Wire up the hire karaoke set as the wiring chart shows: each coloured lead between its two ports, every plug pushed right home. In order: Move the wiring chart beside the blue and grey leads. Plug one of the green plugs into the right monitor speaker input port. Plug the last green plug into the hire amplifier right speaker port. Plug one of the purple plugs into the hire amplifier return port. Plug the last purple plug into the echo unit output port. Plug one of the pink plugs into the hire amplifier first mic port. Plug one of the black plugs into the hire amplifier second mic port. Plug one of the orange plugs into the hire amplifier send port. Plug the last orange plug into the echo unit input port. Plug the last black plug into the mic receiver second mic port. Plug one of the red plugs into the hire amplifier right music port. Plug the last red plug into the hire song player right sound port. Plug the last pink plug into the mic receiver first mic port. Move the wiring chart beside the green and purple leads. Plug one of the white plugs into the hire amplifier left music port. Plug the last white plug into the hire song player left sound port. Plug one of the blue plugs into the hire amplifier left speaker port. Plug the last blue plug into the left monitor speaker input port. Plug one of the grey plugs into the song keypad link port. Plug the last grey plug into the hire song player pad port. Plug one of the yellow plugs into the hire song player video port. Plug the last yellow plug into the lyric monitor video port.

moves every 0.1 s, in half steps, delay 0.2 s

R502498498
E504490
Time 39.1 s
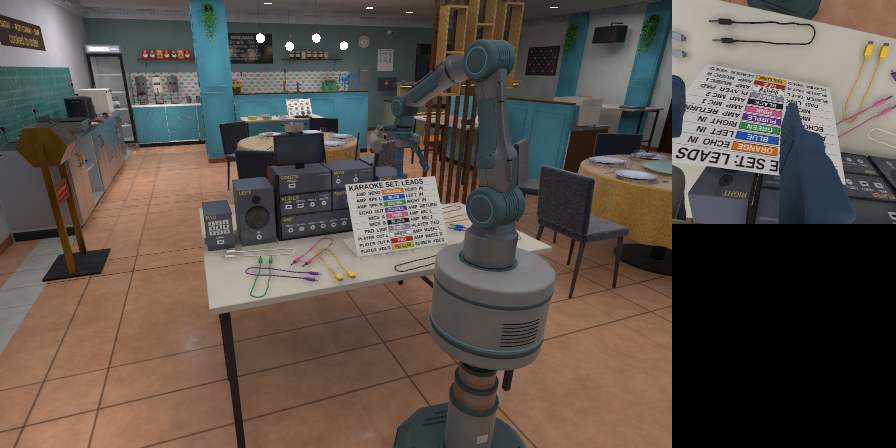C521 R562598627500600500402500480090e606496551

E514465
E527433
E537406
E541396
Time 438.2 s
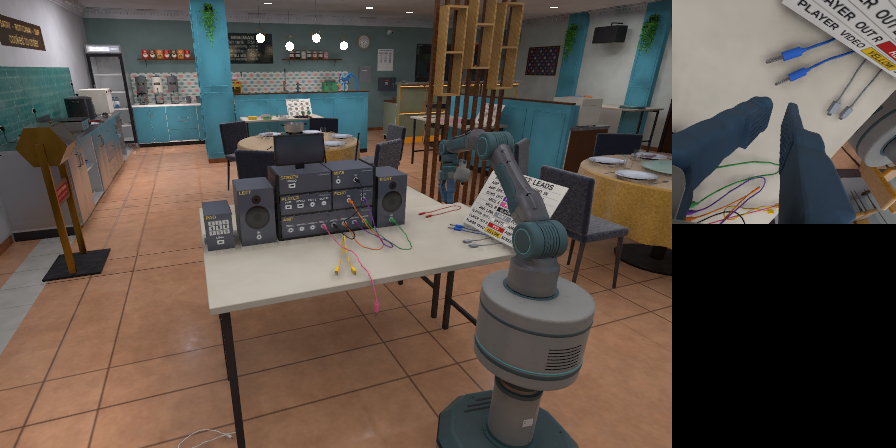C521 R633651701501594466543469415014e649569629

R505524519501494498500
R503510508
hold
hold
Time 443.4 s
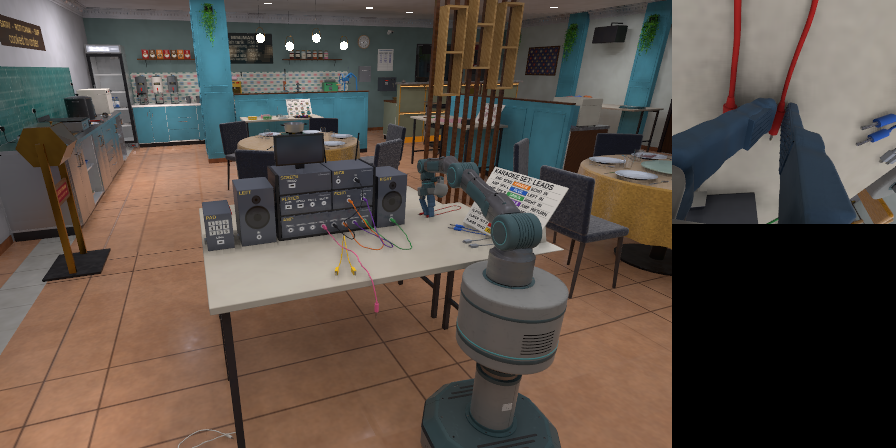C521 R622678734508593465551466421010e634605664

hold
hold
R501498494
hold
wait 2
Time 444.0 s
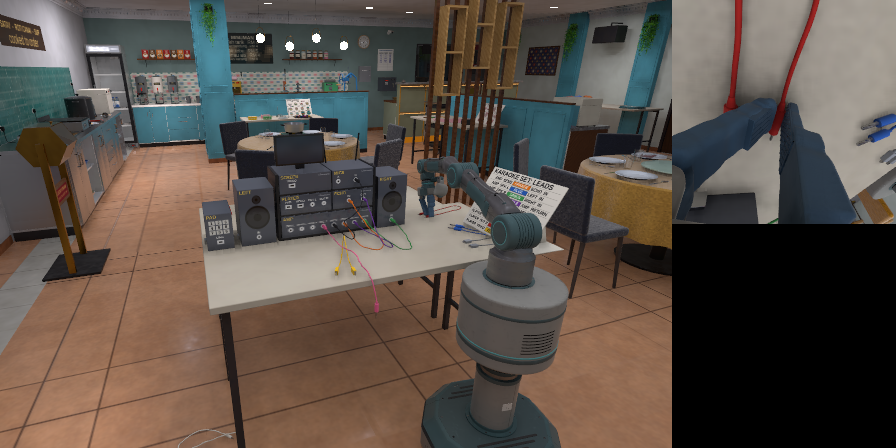C521 R622678734508593465551466421010e634605664

R500498496500500500503
hold
hold
R500498496500500500494
hold
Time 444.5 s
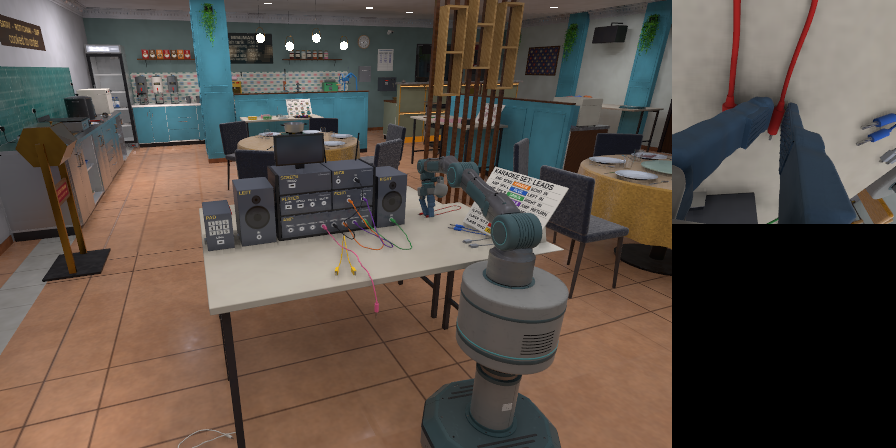C521 R622678734508593465551466421013e634605664

hold
hold
R502498496
hold
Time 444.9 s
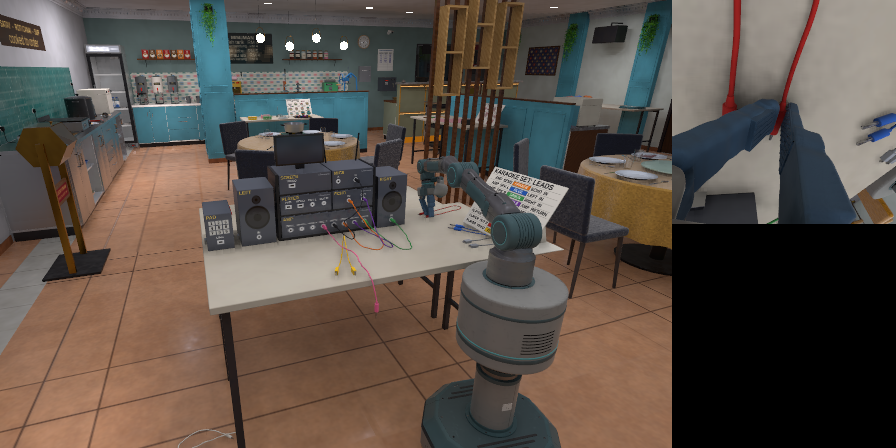C521 R622678734508593465551466421007e634605664

hold
R499498488
R498496481
R499496470
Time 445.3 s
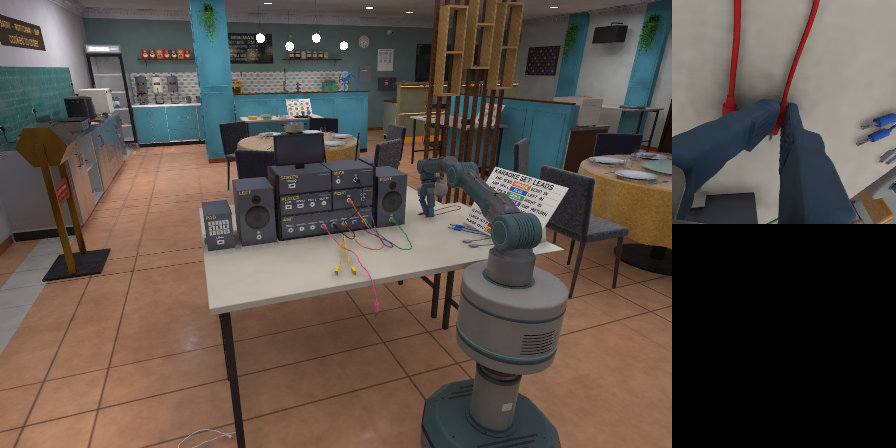C521 R622678734508593465551466421007e634605664

R500496464500498500500
R498498459500496500500
R496500455
R495498454500496500500
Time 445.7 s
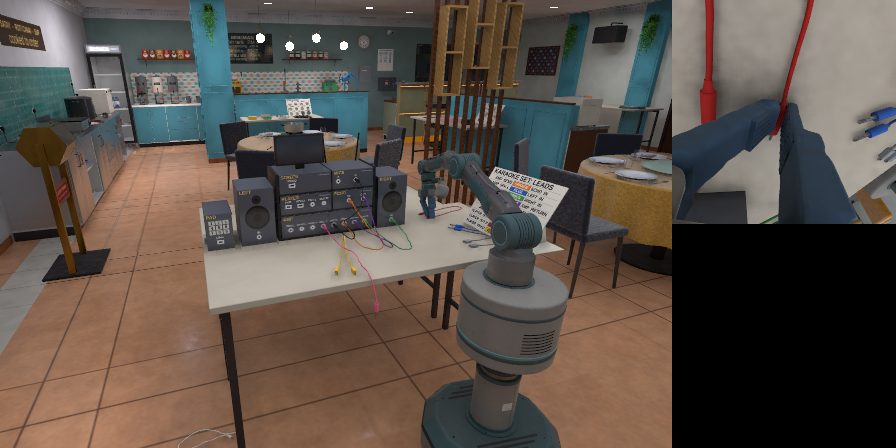C521 R621678728508593465552466422007e634595661

R497498455500496500500
R498498458500496500500
R501498457500496500500
R501496457500496500500
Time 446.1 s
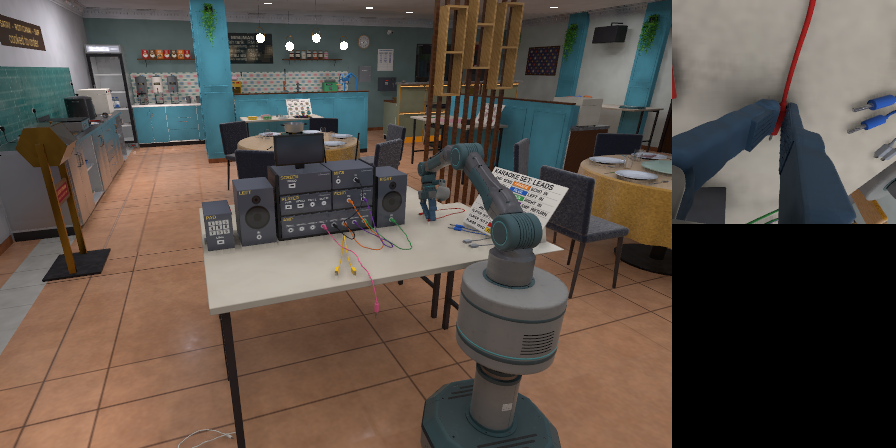C521 R620678719510593465554466423007e633584656

R500496456500496500500
R499498458500496500500
R500498461500496500500
R500498458500496500500
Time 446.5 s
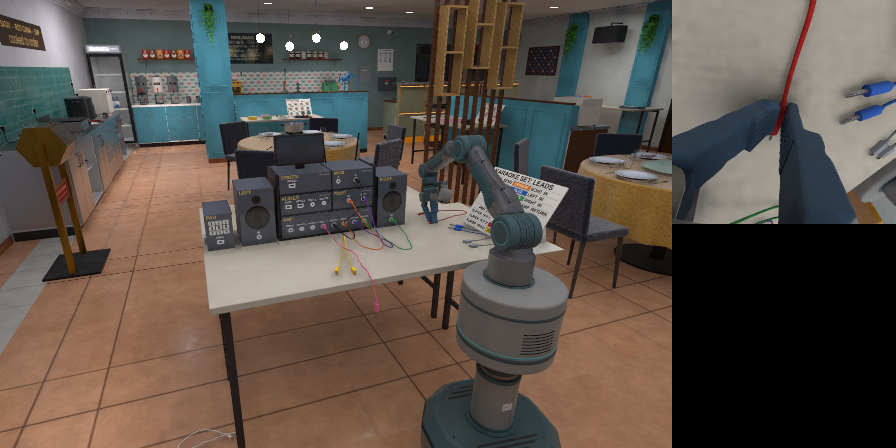C521 R620678711511593466556466425007e633575650

R499498455500494500500
R498498454500494500500
R499498457499494502500
R496498459499492502500
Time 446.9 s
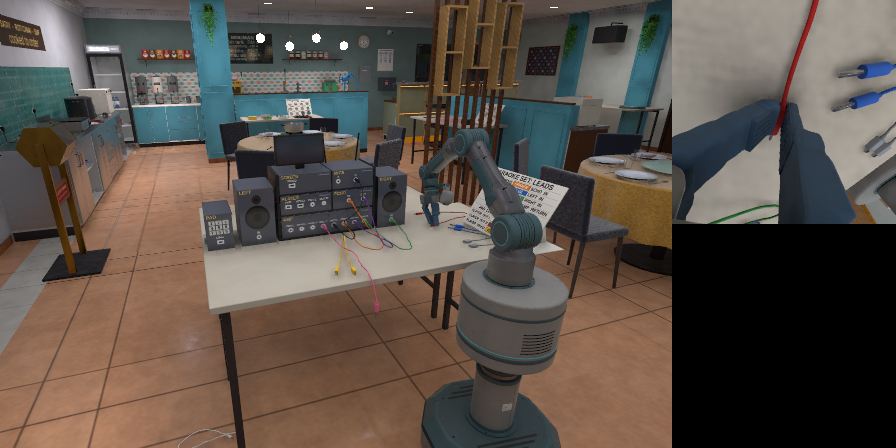C521 R620678702512593467559466427007e632568645

R495496458500490500500
R493496458500488500500
R493496458498488499500
R493496460500486500500
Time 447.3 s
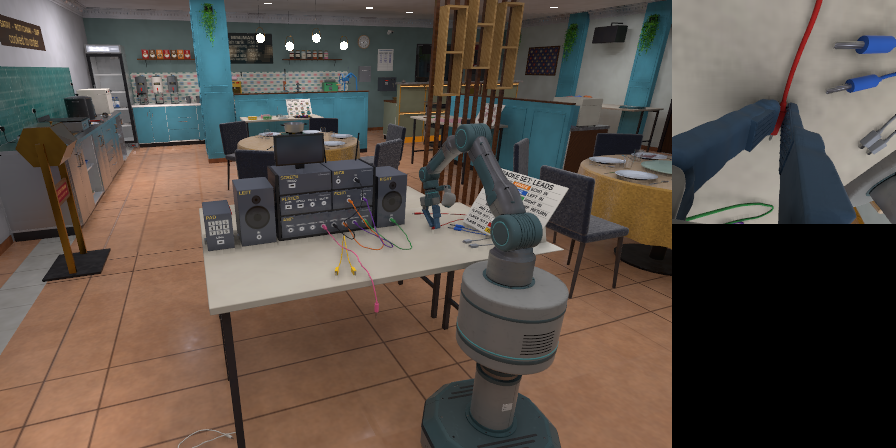C521 R619678693514593467563466431007e631563640

R488496460500484500500
R487496460500484500500
R488498462500484500500
R489498459500484500500
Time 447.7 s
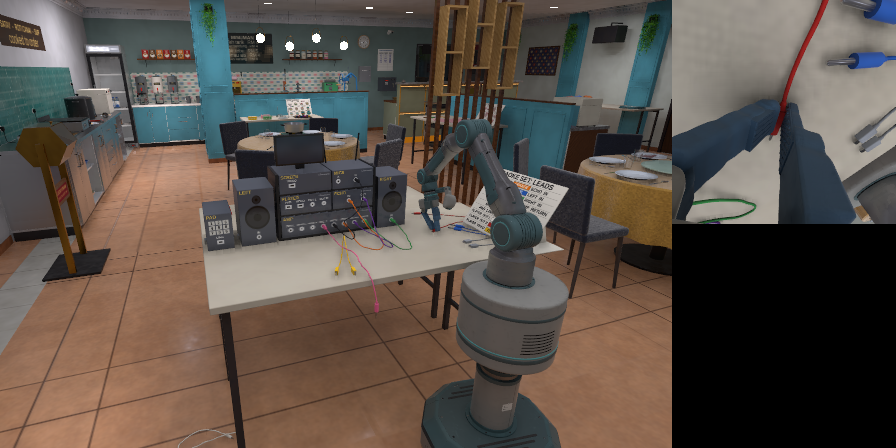C521 R617678685517593468570466438007e630558635

R488498459500484500500
R486498458500484500500
R484500461500486500500
R484498462500488500500
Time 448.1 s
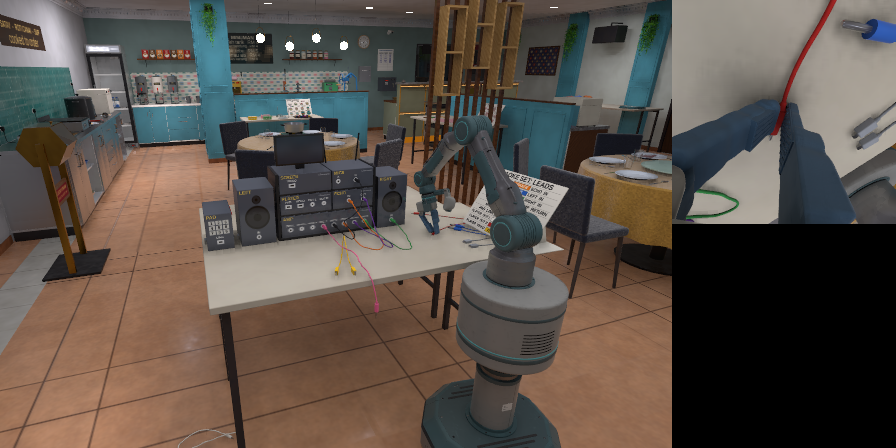C521 R614678677521593471577466447007e627554630

R486498463498488501500
R486498461498488501500
R487498460500488500500
R485498460500488500500
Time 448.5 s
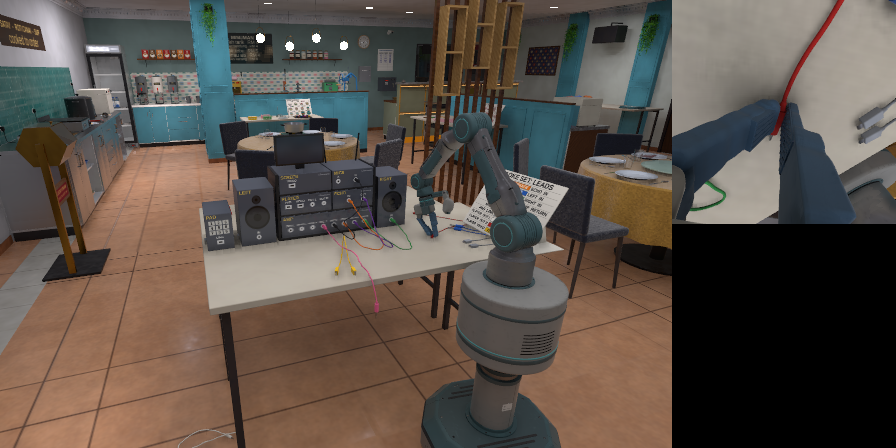C521 R611678669524593473582466454007e625551625

R484500458500488500500
R484502458498490501500
R485502458498492501500
R486500459500492500500
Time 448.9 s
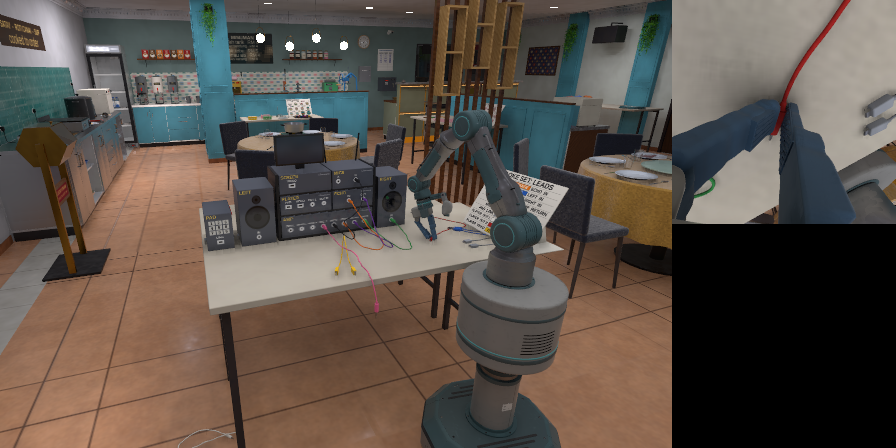C521 R607678661526593476586466462007e622549620

R487500459
R488500459
R490500458
R488500459498502501500
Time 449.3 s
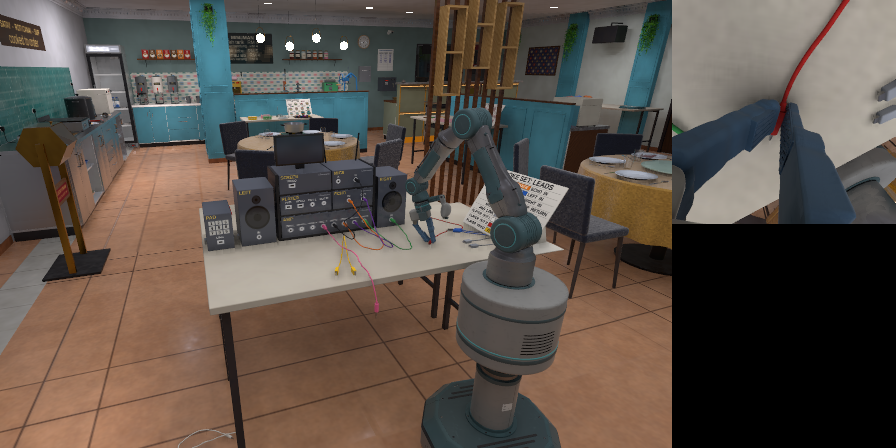C521 R604678653528593477587466465007e621546615

R487502457
R487500457498504501500
R488500456
R489500458496504502500
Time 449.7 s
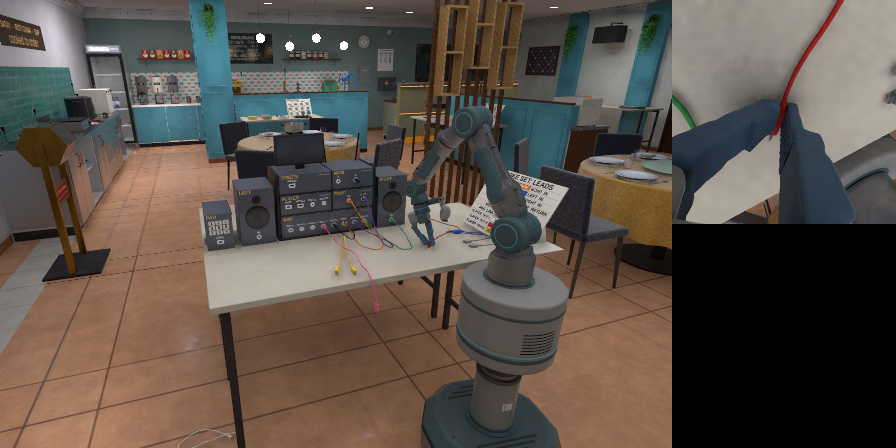C521 R601678645528593477587466465007e619544611

R489500458496504502500
R487498459498504501500
R486498458499504503500
R484498459499506503500
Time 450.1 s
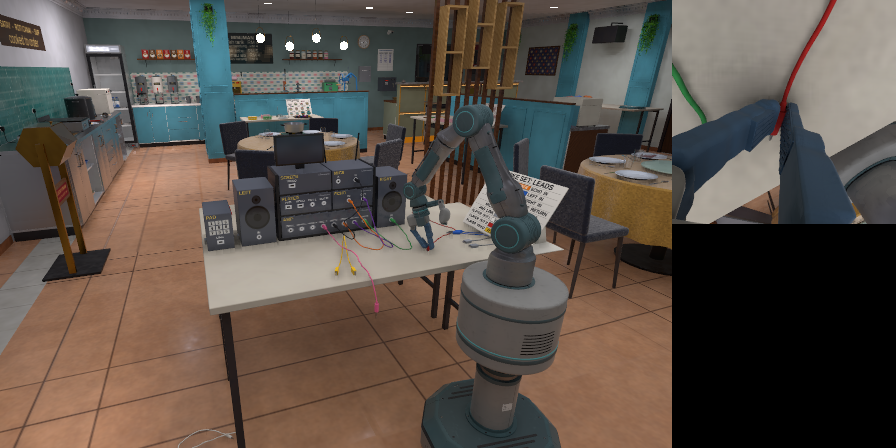C521 R599678636527593476586465463007e619543607

R483498459500508500500
R481498460500508500500
R479500461500510500500
R479500463498512501500
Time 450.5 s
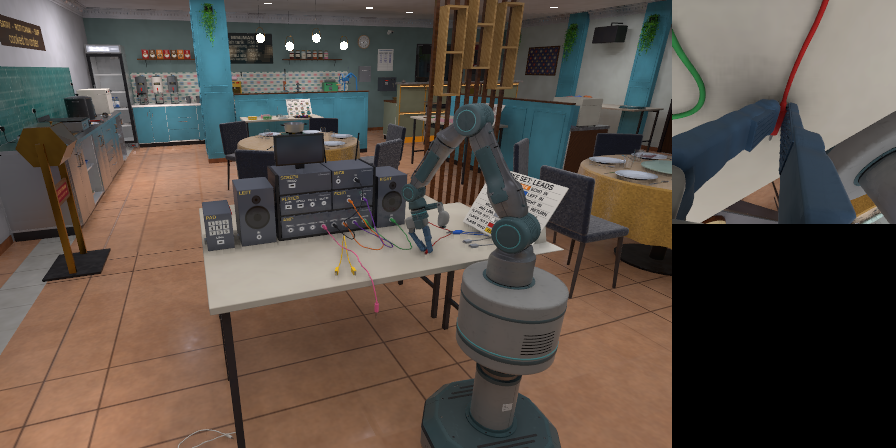C521 R595678628526593475584466459007e618542603

R479500464498514501500
R477498463498516501500
R477496462500516500500
R478496462500516500500
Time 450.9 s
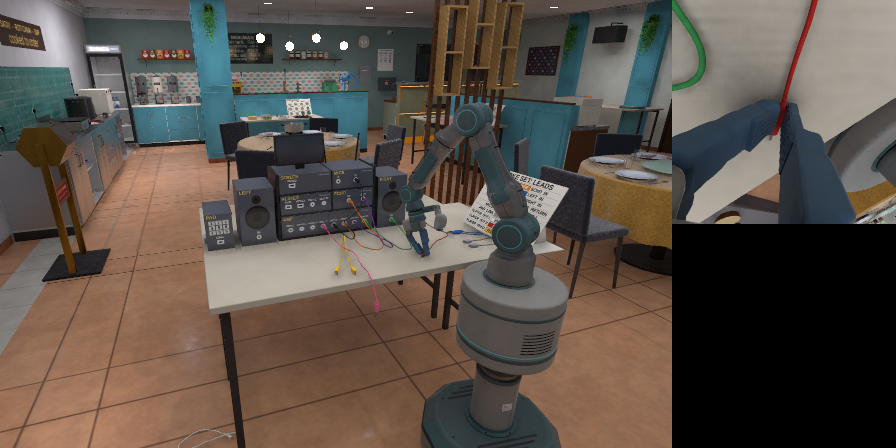C521 R590678620523593472580466451007e616541600

R481496464498514501500
R489496478
hold
hold
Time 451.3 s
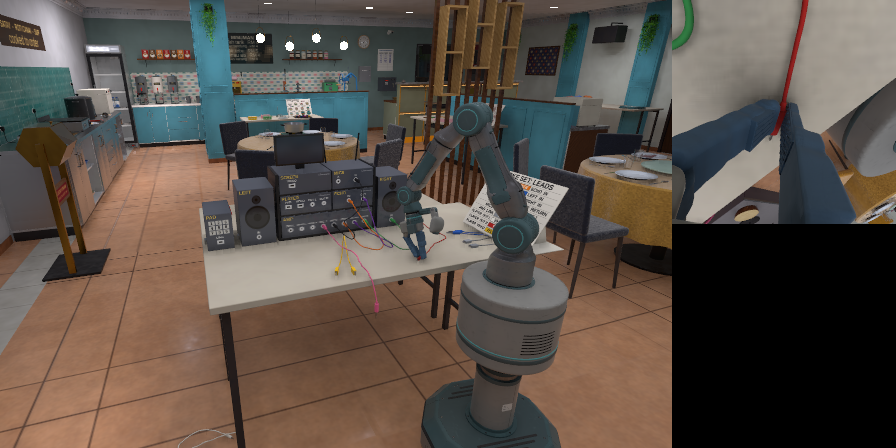C521 R585678613520593470575465443007e615540597

hold
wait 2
R501496501
hold
hold
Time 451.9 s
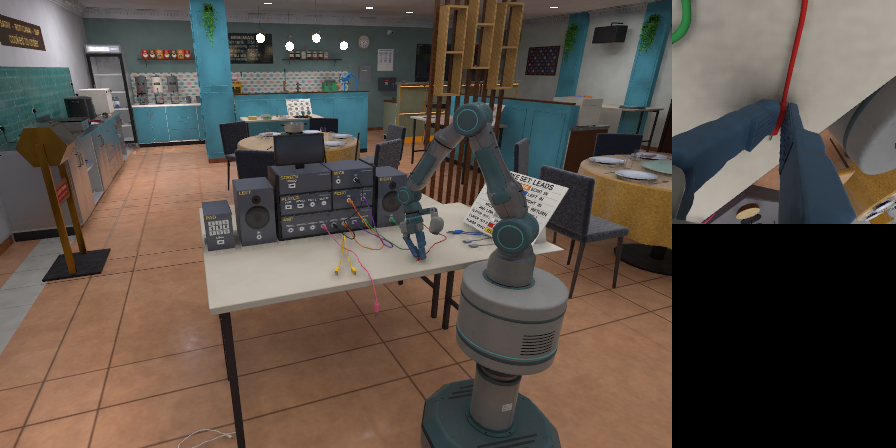C521 R585678613520593469575465443007e615540597

R503498500
hold
R502498496501502501500
R492500483501508501500
R484502468500512500500
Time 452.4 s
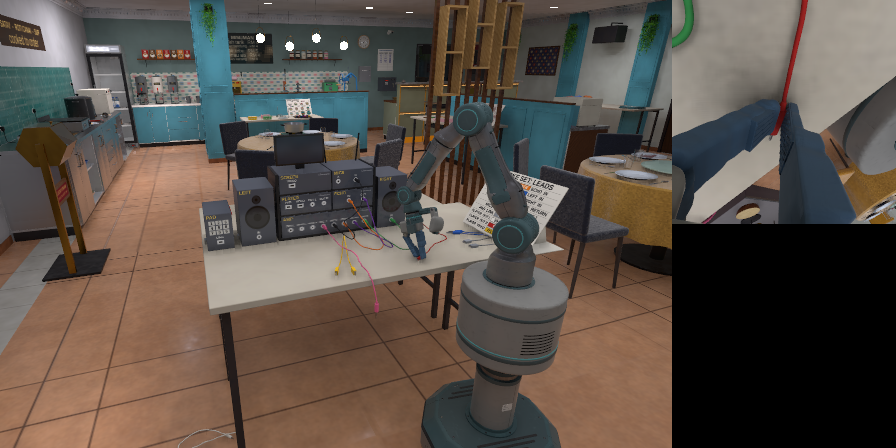C521 R585677613520593469575465443007e615540597

R475502463500514500500
R473498465500516500500
R473500464499518501500
R472498468499518502500
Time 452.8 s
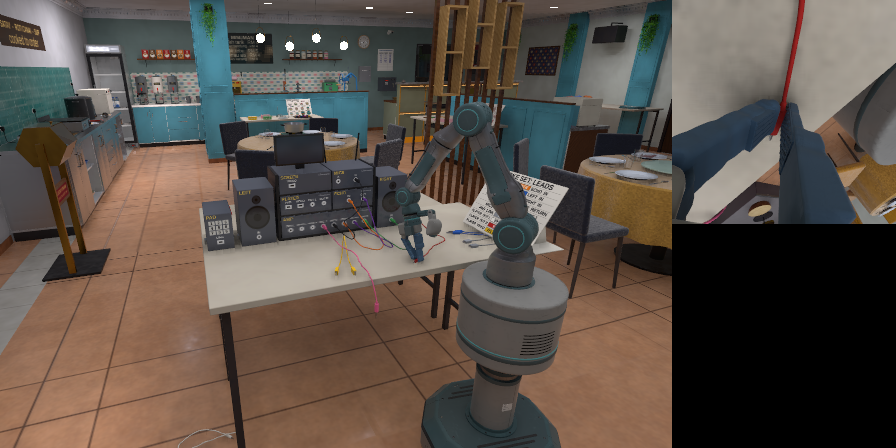C521 R581678607517593469570466437007e614540595

R472496467499518502500
R471498465499518502500
R473498466499518502500
R472498467499518502500
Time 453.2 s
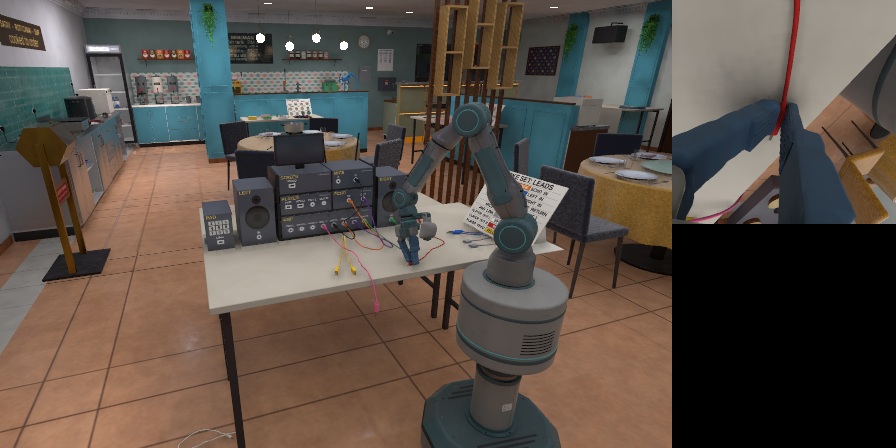C521 R575678601513593466561466428007e612540593

R469498469499516502500
R467498469499516502500
R466498470499516502500
R466496474500516500500
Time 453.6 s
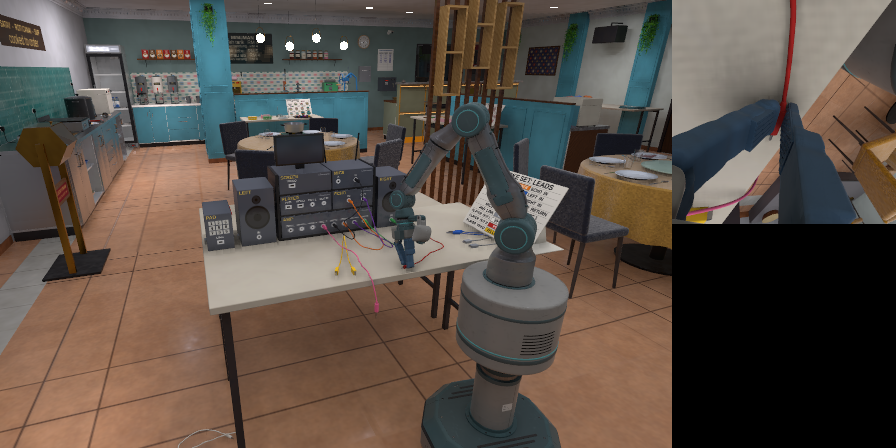C521 R568678594509593465551466421007e611540590

R467496476500516500500
R466498477499514502500
R469498479499512502500
R476498483499510502500
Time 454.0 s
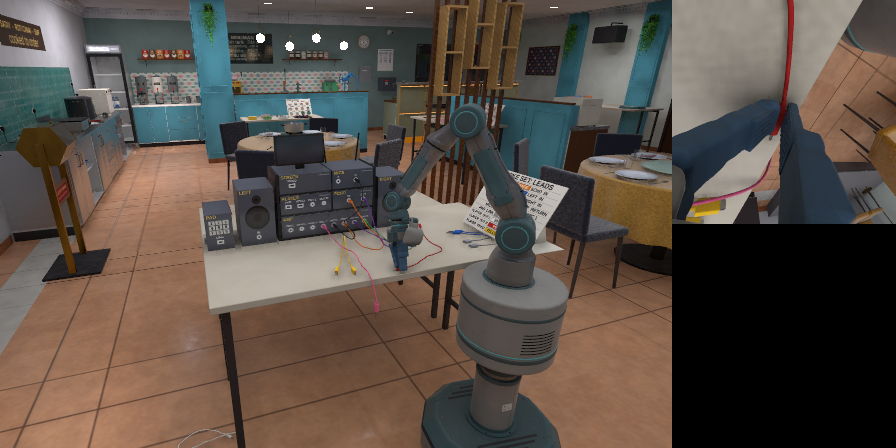C521 R561678589505593464542466416007e608541588

R483498488499508502500
R490496492
R495496494
hold
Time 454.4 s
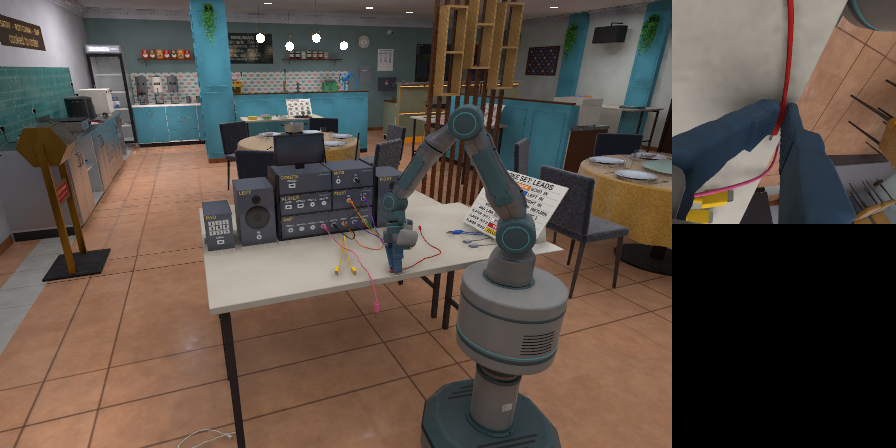C521 R556678586502593464536466413007e606541587

R501498498
hold
R502498499500502500500
R507498496500504500500
R512498493502506501500
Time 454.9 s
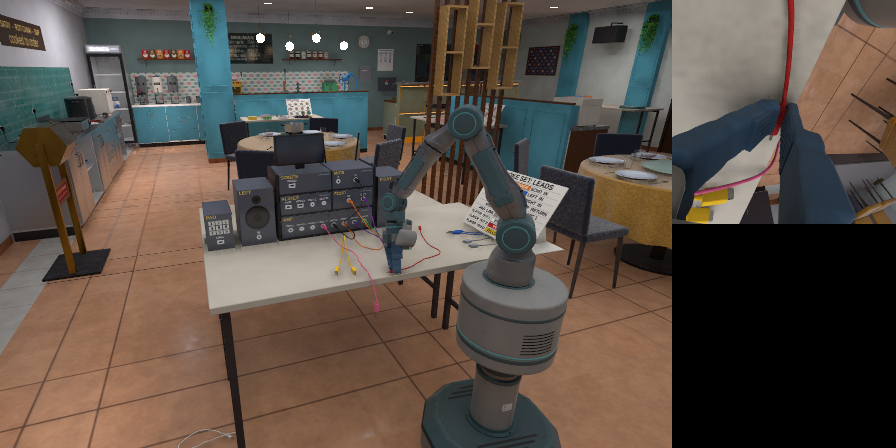C521 R555678585502593464536466413007e606541586

R515498490
R518498488
R515500490504500501500
R512500493509502505500
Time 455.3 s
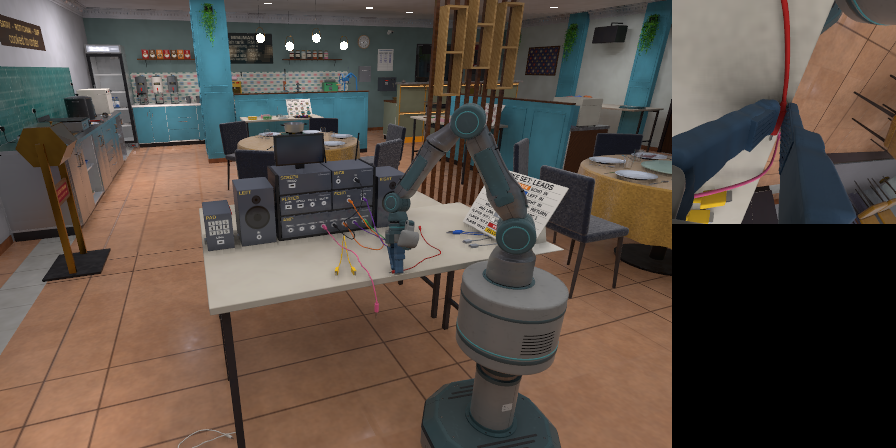C521 R557678584501593464534466412007e608540586

R510500494517500507500
R507502498521500508505
R501500498521502514500
R498500499519504520500
